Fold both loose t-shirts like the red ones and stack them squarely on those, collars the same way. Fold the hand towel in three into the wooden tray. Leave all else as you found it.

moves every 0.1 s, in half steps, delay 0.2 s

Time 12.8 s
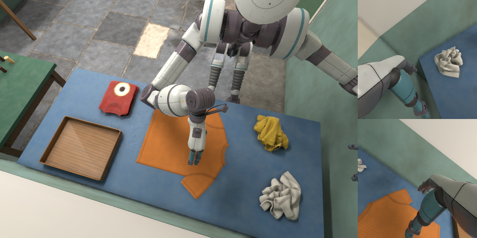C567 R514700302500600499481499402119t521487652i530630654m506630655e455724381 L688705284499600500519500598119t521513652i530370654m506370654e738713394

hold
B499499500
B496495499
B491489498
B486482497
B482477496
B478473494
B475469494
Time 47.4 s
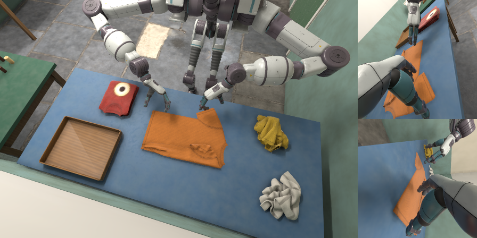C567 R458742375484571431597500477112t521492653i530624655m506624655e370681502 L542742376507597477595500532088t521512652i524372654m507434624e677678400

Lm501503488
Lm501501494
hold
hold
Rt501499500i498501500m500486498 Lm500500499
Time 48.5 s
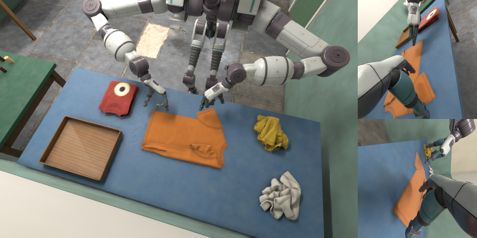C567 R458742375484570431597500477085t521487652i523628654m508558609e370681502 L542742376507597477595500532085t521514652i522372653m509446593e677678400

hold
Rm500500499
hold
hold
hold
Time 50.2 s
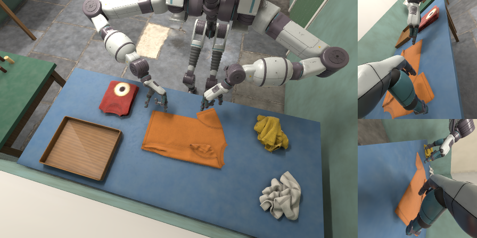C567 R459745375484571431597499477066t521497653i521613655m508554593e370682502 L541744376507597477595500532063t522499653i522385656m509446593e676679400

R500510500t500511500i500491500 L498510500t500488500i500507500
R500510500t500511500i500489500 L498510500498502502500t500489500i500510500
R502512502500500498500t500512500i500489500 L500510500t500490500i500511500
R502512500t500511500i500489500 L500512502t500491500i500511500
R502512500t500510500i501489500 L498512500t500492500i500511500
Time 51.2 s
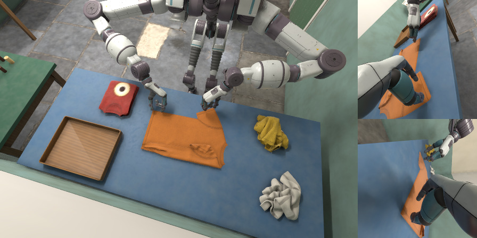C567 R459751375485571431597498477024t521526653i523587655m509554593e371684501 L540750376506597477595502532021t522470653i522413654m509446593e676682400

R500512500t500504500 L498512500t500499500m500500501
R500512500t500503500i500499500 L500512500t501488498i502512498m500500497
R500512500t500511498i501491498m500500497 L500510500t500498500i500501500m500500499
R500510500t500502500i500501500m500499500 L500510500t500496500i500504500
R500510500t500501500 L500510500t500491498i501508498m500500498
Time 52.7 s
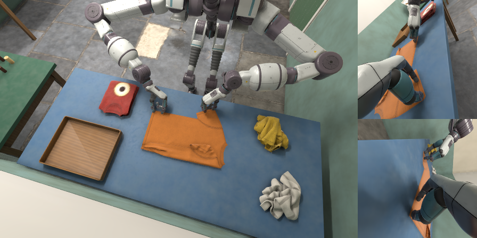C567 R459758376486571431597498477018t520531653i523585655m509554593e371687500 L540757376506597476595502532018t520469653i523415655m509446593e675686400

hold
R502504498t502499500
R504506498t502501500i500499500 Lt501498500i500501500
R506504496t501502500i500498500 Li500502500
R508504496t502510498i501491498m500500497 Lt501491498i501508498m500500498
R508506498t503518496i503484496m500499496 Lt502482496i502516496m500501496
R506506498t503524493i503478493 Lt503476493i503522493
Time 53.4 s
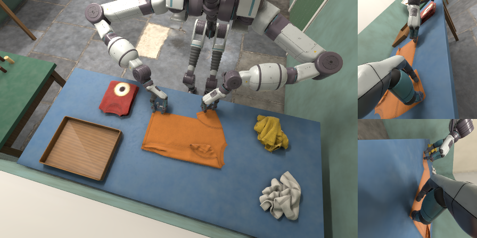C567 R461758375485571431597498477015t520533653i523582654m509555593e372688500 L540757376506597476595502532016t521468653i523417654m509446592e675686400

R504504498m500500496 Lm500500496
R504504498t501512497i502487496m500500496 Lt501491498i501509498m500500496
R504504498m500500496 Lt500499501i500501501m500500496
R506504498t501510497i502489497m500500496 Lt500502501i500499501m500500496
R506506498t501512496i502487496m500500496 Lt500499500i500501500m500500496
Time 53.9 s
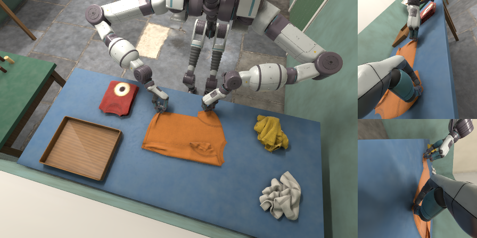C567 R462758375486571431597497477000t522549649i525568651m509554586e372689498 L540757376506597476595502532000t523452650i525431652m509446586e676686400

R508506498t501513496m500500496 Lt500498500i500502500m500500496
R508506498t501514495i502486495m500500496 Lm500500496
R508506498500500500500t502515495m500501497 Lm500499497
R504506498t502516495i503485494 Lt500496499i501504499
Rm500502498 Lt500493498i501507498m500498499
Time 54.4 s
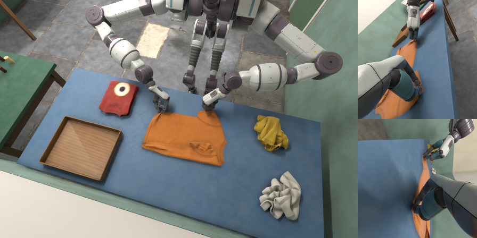C567 R464758375486570431597497477000t522549650i525568652m509554580e372690497 L540757376506597476595502532000t522452651i525431652m509446580e676686400

Ri503484494m500501499 Lt501491497i502509497
Rt502516494 Lt501488496i502512496
Lt501486495i502514495
Rt502517494i503483493 Lt501483494i502516494
hold
Li503517493
Rt501518494 Lt501482493
Rt501518493i502482493
R500506498504500500500 L500498498
R500496496512500498500 L500478494506500500500e498480496
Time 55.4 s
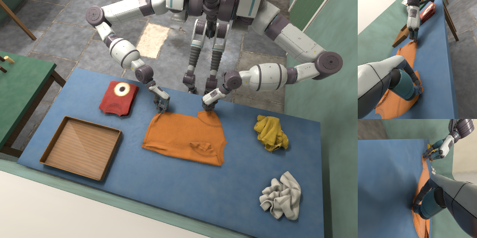C567 R464757375486570430597497477000t523549651i526568653m509556579e372690498 L540757376506597476595502532000t522451651i525432653m509444579e676686400

R500482492520500497500t502519493i503481492e499466472 L498456490512500498500t501484494i502515494e496464490
R498472488524500495500e499460466 L497444482514500496500t501488496i502512496
R496470486524500495500e501466466 L495444478516500497500t501490497i502510497m500500499
R495474484526500495500e503474464 L495450472516500497500t500491497i501508497
R497474482526500495500e505476460 L493450466516500497500t500492498i501507498
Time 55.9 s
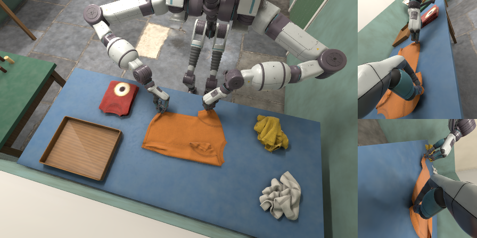C567 R464754373488580442597498477000t522549652i525568653m509556579e372684492 L540747374507599485595498532000t522452651i525432653m509444579e675679398

R497476478526500495500 L491452460516500497500t500494498i501506498
R495478474526502495500t502517494i503483494 L489454456516500497500
R495478472526502495500t502518493i503482493 L490460450514498496500t500493498m500500501
R493480470524500495500t501513496i502487496 L488464446514498496500t500491497i501509497
R493484468524500495500t501515495i502486495 L488468440514500496500t501488496i502511496
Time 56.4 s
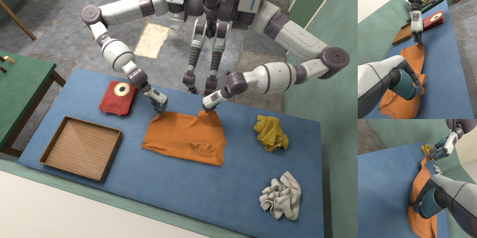C567 R463748368492592461597499476000t522549652i525567654m509556579e374679481 L538735364510600499595491531000t522452652i525432653m509444578e669673393

R493486466526500495500t501514495i502487495 L486470438516500497500t500491497i501509497e465482471
R493488466526500495500t502516494i503485494 L488476434516500497500t501488496i502511496
R493490464524500495500t501514495i502487495e520492445 L486480432514500496500t501486495i502513495
R493492462524500495500t502516494i503485494 L486486432514500496500t502483494i503516494
R491494462524500497500t502519493i503483493 L486492430514498496500t501481493i503518493
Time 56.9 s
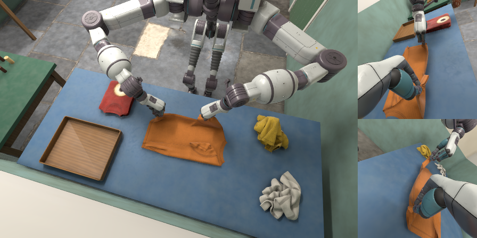C567 R461745361497598482597499476000t522549652i525567654m509556579e378678468 L535728349513598512594484529000t522452652i525432653m509444579e660670386

R491498462526500497500t502521492i504480492 L486498430514498496500t502480492i504519492
R491500462526500495500t502522491i503479491 L484502429512500496500t502479492e445500468
R493502462524500495500 L484506429512500496500i503519492e441500468
R491504464524502497500 L486510432514500496500e441504470
R493508466524502497500 L486518434514500496500e437512470
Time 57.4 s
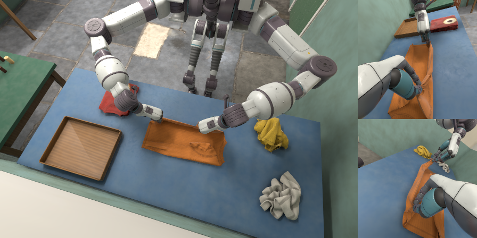C567 R459744352501600504597500476000t521549652i525567654m509556579e385679453 L531727332515596525594478527000t522450652i528433654m509444579e647670378

R493510466524500495500 L488522436514500496500t503480492i503520491e433514470
R495512468524500495500 L488528440514500494500e433516474
R495514470524500497500 L488532444512500496500e431518474
R495518472524500497500 L490536450512500496500
R495520474524500497500 L492538454512500496500
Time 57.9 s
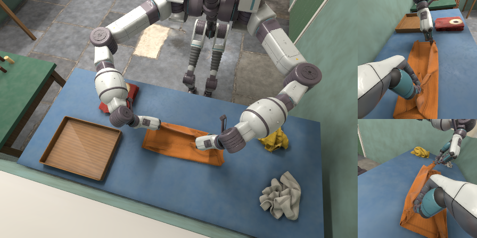C567 R458746345506597525597500476000t521549652i525567654m509556579e395681439 L528733317518591538593472523000t520450652i525433654m509444579e630674371

R495520476524500495500 L491544460514500496500
R497522480524500495500 L491548464514500494500
R495524482524500497500 L495550470514500494500
R496526486526500497500e560516448 L495550478512500496500
R498526490526500497500 L497552484512500496500
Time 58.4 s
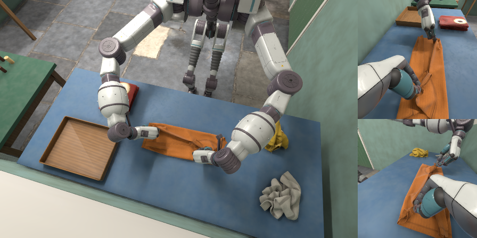C567 R456751340510588545597501476000t521549652i525567654m509556579e408687426 L526743307521584550592466519000t520450652i525433654m509444579e612682367

R500524492522498497500 L498550490512500496500
R500518496514498498500 L498534496508500496500
hold
Rt503519493i503482492 Lt503483494i503517493
Rt502512496i502489496m500500499 Lt503490497i502511496m500500499
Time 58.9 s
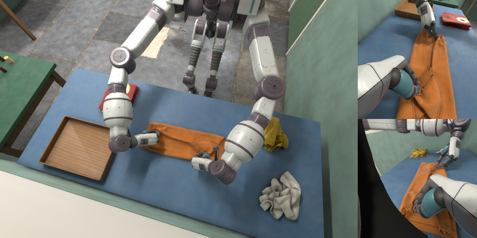C567 R456756338513580559597502477000t521549652i525567654m509556579e419691417 L525753305522579557591463516000t520450652i525433654m509444579e601687366

Rt501508497i501492497 L502500500t502493498i501507498
hold
R500502498 L500504496
Rm500500501 L500502496i501508497
Lm500500501
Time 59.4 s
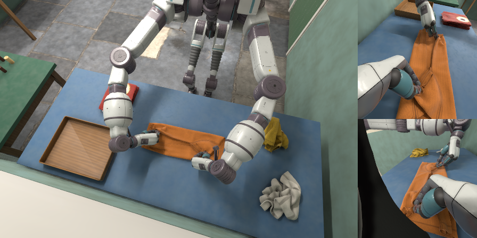C567 R456756339512580559597502477000t521549652i525567654m509556578e419691417 L526753305523579556591463516000t520451652i525433654m509444578e601687366

hold
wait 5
R496500500
R492500500t502507498i501494498m500499502 L500500498t502494498i501506498m500501502
R488500500t501499500i500502500m500499506 Lt502502500i500498500m500502505
R488500500t500496501i499505501m500500508 L500500498t501504501i499496501m500503509
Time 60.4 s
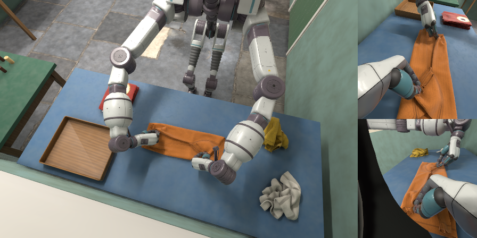C567 R455755339512580559597502477000t521549652i525567654m509556579e419691417 L526753304523579556591463516000t520451652i525433654m509444579e601687366

R488500500t501492501i499509501m500499511 L500500498t502509501i499491501m500501508
R488498500t500495501i499505501m500499509 Lt500506501i499494501
R488498500t500494500i499505500 L498500498t500507500i499494500m500500503
R490498500t500494500i499506500 L498500496t500507500i499494500m500500503
R492494496t500491500i499509500 L498494492t500509500i499491500
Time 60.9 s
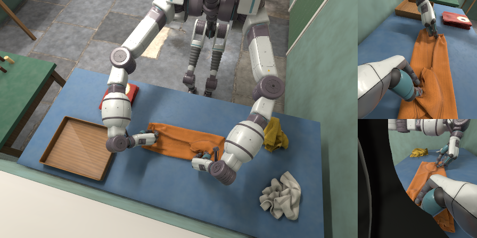C567 R452755339512580559597502477002t521542653i524575655m509554592e419691417 L526753304523579556591463516002t521458653i524425655m509446589e600687366

R496488492t500489500i499511500 L498488486t500511501i499489500m500499503
R498482490t500490500i499509500 L497484484t500509500i499491500
R498484490t500494500 L497484484
R498484490 L497484484
R498482492 L499482484e478484499
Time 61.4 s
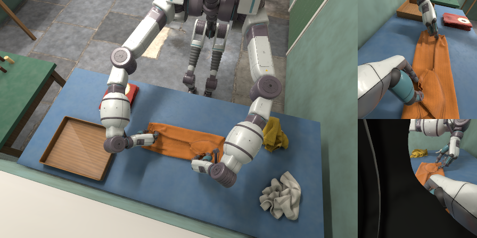C567 R451752337512580559597502477022t521529653i522587655m509554593e421690416 L525750301522579557591463516022t521471653i522412655m509446593e595686366

R496476496492500502500 L500478490492500502500e516478497
R494470502484500503500e453470528 L504470496484500503500
R490462508478500505500e439462542 L512464502478500505500
R492460510476500505500e438464544 L514460504476500505500
R490458506472502505500e436466550 L514458504474500507500
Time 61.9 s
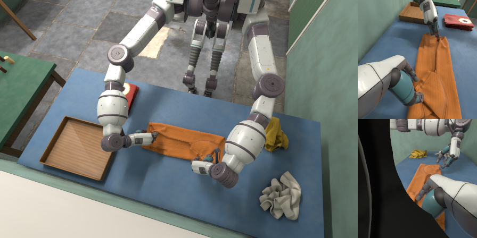C567 R450746336510585551597503477023t521528653i522588655m509554593e415684419 L525744298521585549592466519023t521472653i522412655m509446593e601681365

R490462506472502505500 L512462502474500507500
R488458506472500503500 L510460502474500507500
R490460508474500503500 L510460504474500507500
R490464506476500503500 L510464502476500507500
R494470506480500503500 L510470502480500505500
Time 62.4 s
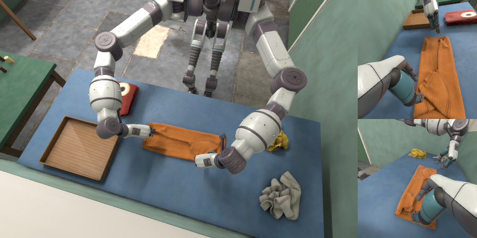C567 R447737337506595530597502476023t521528653i522588655m509554593e400677432 L528734298517595528593476526023t521472653i522412655m509446593e621674368

R496482502488500502500 L506482500488500504500
hold
hold
hold
hold
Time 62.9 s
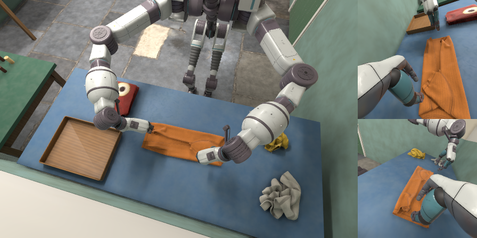C567 R446732337504598520597501476023t521528653i522588655m509554593e396675437 L529730298514597518594481528023t521472653i522412655m509446593e628673370

hold
R500498502 L500498502
R500498502 L500498504
L500498502
hold
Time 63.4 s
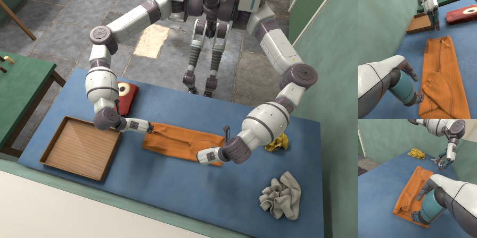C567 R446732337504598521597501476023t521528653i522588655m509554593e396675437 L529730298514597519594481528023t521472653i522412655m509446593e628673370

hold
hold
R500502500498508504500e492490510 L502504504500504502500
R500506500496518506500 L504506506498508502500i500499500
R500506502494524508500 L506508508498510502500
R502506502492524508500 L506506510498510504500t500501501
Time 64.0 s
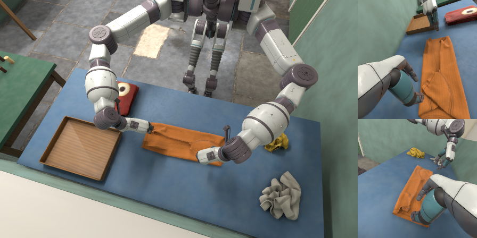C567 R446733337503598519596503471023t521528653i522588655m509554593e394674439 L530731299514597518595482526023t521472653i522412655m509446593e629673370

R500504500492526510500 L506508510498512504500e512504504
R500506498492526510500 L506508510498512504500t500502500i499499500e512504504
R502508498492528510500 L506508510498512504500t500501500e512504504
R502510500492528510500e481480529 L508510510500512504500
R502506500492530510500e483478525 L508510508498514504500t500501500i500499500
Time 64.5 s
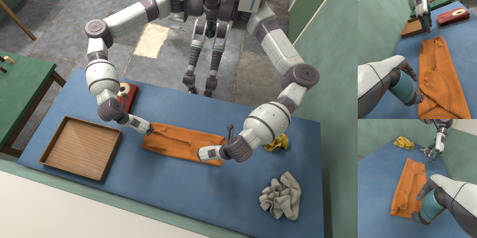C567 R446735337498599513586508449023t521528653i522588655m509554593e389671446 L531733301513598514597485517025t521474653i522410655m509446593e632675371

R500506500492530510500 L508510510498514506500
R500510500492532512500 L508512512498514506500i500499500
R500508498492532512500 L508510510498514504500
R502510500492532512500e494470514 L508512510498514504500t501501500i500499500
R502510500492532512500i500499500e496474510 L508512510498514504500
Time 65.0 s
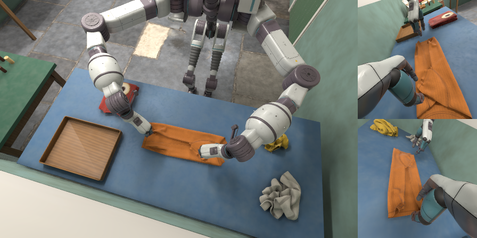C567 R446737336492599508568511427023t521528653i522588655m509554593e386666451 L533735304510599510599490505027t521475653i522409655m509446593e635678373

R502508498492532512500e498478506 L510512512498514506500i500498500
R502510498492532512500e500484502 L510512512498514506500t500501500i500499500
R502508498492532514500e504480496 L508510510498514504500t500502500i500499500
R502510500492532514500e506482492 L506510512498514504500t500501500
R502512498492532512500 L508512512500514504500t500502500i500499500
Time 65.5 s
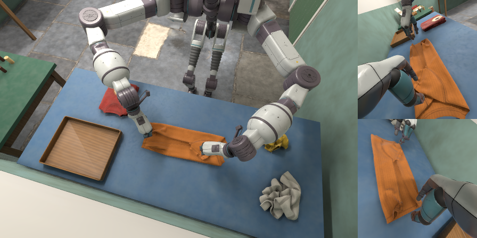C567 R446739336483599505543512410022t521528653i522587655m509554593e386660452 L535738306507600507600494493029t522476653i522408655m509446593e637680374

R502510498492532512500 L510512512500514504500t500501500
R502510498492532514500 L508510510498514504500t500502500i499498500
R502510498492532514500t501501500 L508512510498514504500t500501500i500499500
R502510498492530512500 L508510510498514504500t500501500i500498500
R502508498492528512500t500501500 L508510510498514504500i500499500
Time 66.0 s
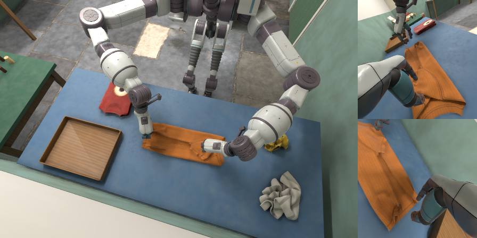C567 R446742335475597504515508401022t521528653i522587655m509554593e388660449 L537741309504600504598497480032t521478653i522406655m509446593e639684375

R502508498494528512500e519496473 L508510510498512504500t500501500
R502508498494528512500 L508510508498512504500
R504508496494526512500 L506508508498512504500t500502500i500499500
R502514500496526510500 L506512510500510504500t500501500
R502508498496524510500 L504506508500510504500t500501500
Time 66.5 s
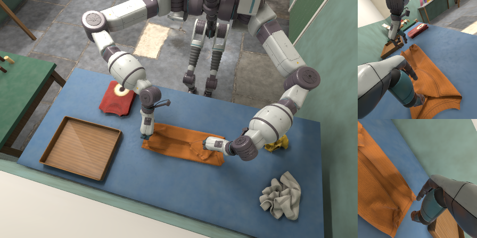C567 R446743335467594505490501401021t521529653i522587655m509554593e392660442 L539744311501600502595500469033t521479653i522405655m509446593e641685376

R500508498496520508500 L506508506498510504500
R502520498498512506500e515504480 L504518504
R500534500 L502528502500502500500
R500542500 L500534502
R498542500 L500532500
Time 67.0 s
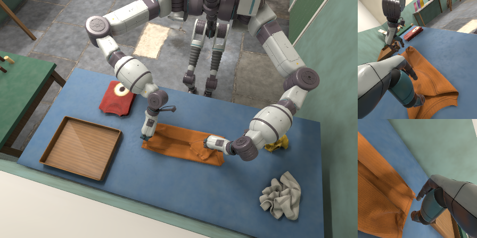C567 R446748334463593507476498403021t521529653i522587655m509554593e396662437 L540747313498600501593502464034t521480653i522405655m509446593e642688377

R500540500 L500532500
R500536500e504516494 L500530500
R502526502e502508496 L500520500
R500510500 Le502496498
Rt501500500
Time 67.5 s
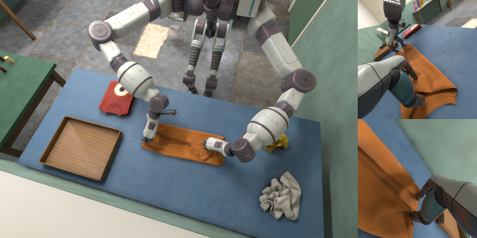C567 R446757334463593507476498403021t521529653i522587655m509554593e397667435 L540755313498600501593502464034t521480653i522404655m509446593e641692377

hold
Li499499499
hold
Rt502500500 L500504500502500504500
R500504500502500500500i500500499 L502506498504500510500
R500506500 L502510498506500514500
